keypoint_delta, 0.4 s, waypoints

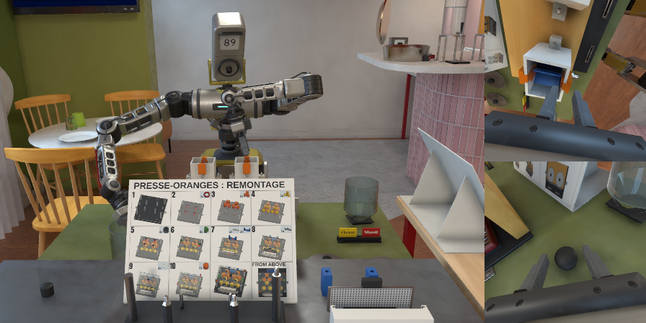R -356 730 1417, 65 65 -40, -52 0 -85, 60. L 5 482 1586, 26 96 0, 3 0 100, 26. Base. Camera 762, -1 31 95, 100 2 0

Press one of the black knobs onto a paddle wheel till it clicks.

R500513501499500499499500499 L500491500500500500500500500 B500500500
